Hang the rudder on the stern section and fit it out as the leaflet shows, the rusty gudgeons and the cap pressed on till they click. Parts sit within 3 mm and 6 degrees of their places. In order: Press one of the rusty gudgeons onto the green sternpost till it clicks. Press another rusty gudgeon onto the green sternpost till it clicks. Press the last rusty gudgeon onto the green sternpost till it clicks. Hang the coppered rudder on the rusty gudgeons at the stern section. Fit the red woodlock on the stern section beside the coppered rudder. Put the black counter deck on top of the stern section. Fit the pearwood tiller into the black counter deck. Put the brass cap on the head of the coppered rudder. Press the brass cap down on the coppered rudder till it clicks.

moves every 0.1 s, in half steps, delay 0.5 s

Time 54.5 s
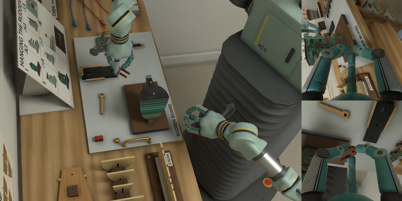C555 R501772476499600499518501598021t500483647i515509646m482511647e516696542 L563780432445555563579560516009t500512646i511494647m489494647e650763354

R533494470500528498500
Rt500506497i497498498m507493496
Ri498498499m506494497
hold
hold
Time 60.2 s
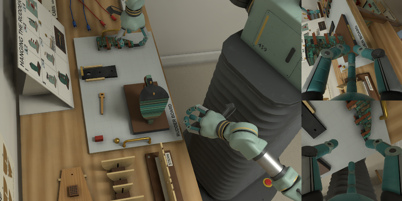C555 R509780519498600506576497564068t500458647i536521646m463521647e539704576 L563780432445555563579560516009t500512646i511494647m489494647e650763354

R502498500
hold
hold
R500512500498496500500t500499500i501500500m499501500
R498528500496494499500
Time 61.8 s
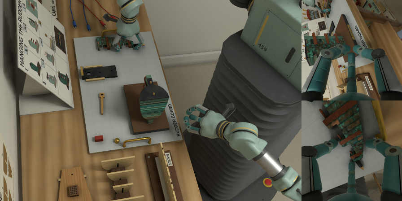C555 R506798529499600507575496566069t500457647i537521646m463521647e540706577 L563780432445555563579560516009t500512646i511494647m489494647e650763354

Rt500512497i485492496m515491496
Rt500515496i483490494m518490494
Ri486491496m513493496
Rt500509498i486491496m512495496
Rt500492503i508504504m491508504
Rt500489505i510506505m489509505
Rt500488504i511507504m489509504
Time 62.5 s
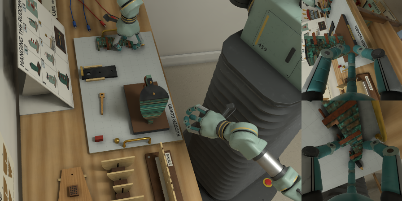C555 R506798529499600507575496566051t500466645i529517645m471516645e540706577 L563780432445555563579560516009t500512646i511494647m489494647e650763354

Rt500497501i504502501m497502501
Ri499500500
R504496501i499499499
R504480501500504502500
R502460500500510502500t500498500i501501500m499500500
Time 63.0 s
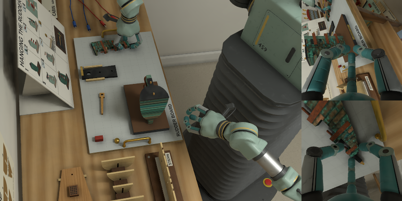C555 R506798529498600507575496566043t500470646i526515646m474515646e540706577 L563780432445555563579560516009t500512646i511494647m489494647e650763354

R494452501498532502500t500495500i504502500m496502500
R485456501495558503500t500498500i502501500m498501500
R479470502495580503500t500494500i506504500m494503500
R475478501493590503500t500499500i502501500m498501500
R473486503493594503500t500493500i506504500m494504500
R473488503493594503500
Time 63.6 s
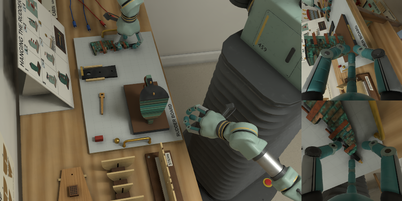C555 R506797529498600507576497565051t500467647i529517647m471517647e542706578 L563780432445555563579560516009t500512646i511494647m489494647e650763354

R473490505495594503500
R473492503496592501500
R475502501496580501500
R482512500496562501500
R489514502498538502500
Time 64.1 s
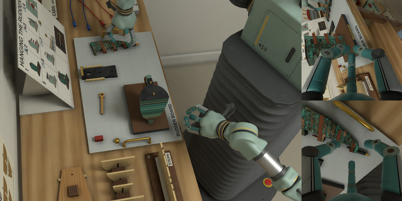C555 R501790529499600504598500518064t500460647i534520647m466520647e542705579 L563780432445555563579560516009t500512646i511494647m489494647e650763354

hold
hold
R502498500500502500500
hold
hold
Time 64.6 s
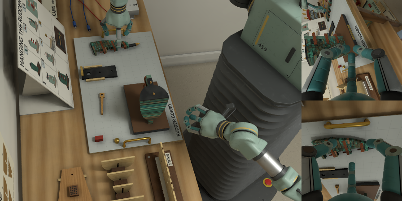C555 R496790530500600501591501458072t500456647i538522647m462522647e541705577 L563780432445555563579560516009t500512646i511494647m489494647e650763354

R503510496500502500500
R505522497
R505532497
R504532499
R502524498
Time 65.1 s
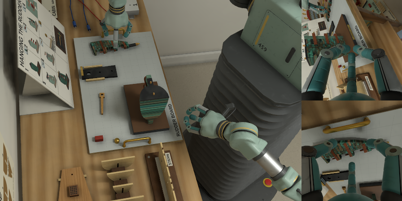C555 R495791530500600500587500451072t500456647i538522647m462522647e540705577 L563780432445555563579560516009t500512646i511494647m489494647e650763354

R502514498
R502506498
hold
hold
Rt500505500i496497500m504497500
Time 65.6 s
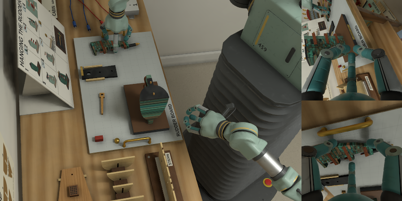C555 R495797529500600500587500450072t500456647i538522647m462522647e539706575 L563780432445555563579560516009t500512646i511494647m489494647e650763354

Rt500508500i494496500m506496500
Rt500505499i494496499m506496499
Rt500508498i489493497m512493497
Rt500512496i484491494m517490494
Ri486494496
Ri489498497m517489494
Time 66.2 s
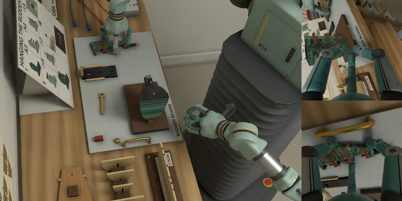C555 R495798529500600500587500450068t500458647i536521647m463521647e538707575 L563780432445555563579560516009t500512646i511494647m489494647e650763354

Ri491501498
Ri491502498
hold
Rm516489495
Ri490503499
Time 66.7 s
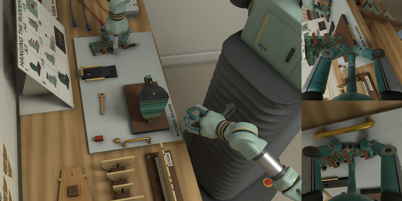C555 R495799529500600500587500450053t500466645i528513644m467519646e538707575 L563780432445555563579560516009t500512646i511494647m489494647e650763354

hold
R502482500494504499500
R502460500488510498500
R503438495476522495500t500506499i490502498m516488495
R506428481467536491500
R509428465466550487500
R506434448471560484500i491503498m517489494
R505444434479566482500
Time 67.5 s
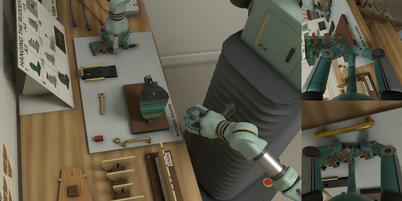C555 R495798529500600500587500450053t500467645i527514645m466519646e538707575 L563780432445555563579560516009t500512646i511494647m489494647e650763354

R504452427488568479500
R501456425494570480500
R499460424498570479500
R496462428494568478500i493502498m519489494
R494466429487566475500
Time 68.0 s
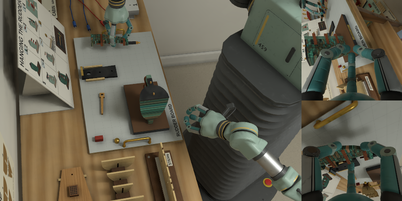C555 R496787525503598482573485433053t500466645i526515645m465518647e544705580 L563780432445555563579560516009t500512646i511494647m489494647e650763354

R492468435477562473500
R494472440467556469500
R494474446460550467500t499505499i494503499m519490494
R493476452454544466500
R494480456450538464500
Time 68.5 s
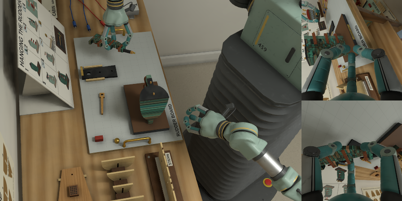C555 R496777509506596472525471408053t500467645i525516645m464518647e539704576 L563780432445555563579560516009t500512646i511494647m489494647e650763354

R494482458446532463500
R494486460444528462500
R493488462442524462500
R493492462440520462500t499505498m519488493
R493494462438518461500e468526465
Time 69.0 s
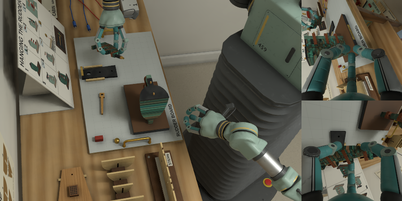C555 R494772495511585448480451415053t500467646i526516645m465519647e537705574 L563780432445555563579560516009t500512646i511494647m489494647e650763354

R493498462438514463500i493503499m518489494e462538454
R491502462438512463500
R493516466442510466500
R497530475447506469500
R499532485460504478500
